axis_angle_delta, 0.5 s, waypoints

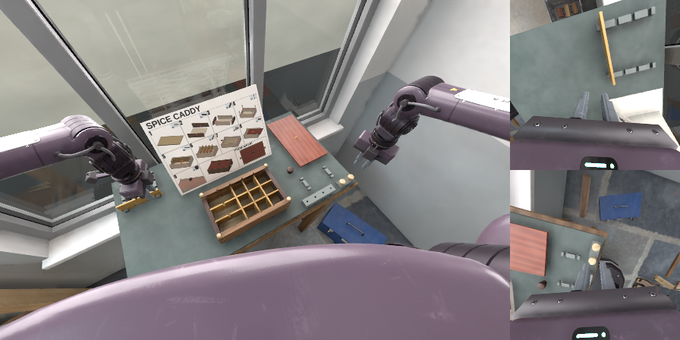R 434 -441 150, 0 0 -100, -77 -64 0, 17. L 443 298 128, 0 0 -100, 100 1 0, 22. Base. Camera 124 -11 713, 52 -8 -85, -15 -99 0

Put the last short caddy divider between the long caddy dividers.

right position: 0.0 0.0 0.0
left position: 1.6 8.1 -3.5; rotation: 0.00 0.01 1.00 19.6
base: 0.0 0.0 0.0
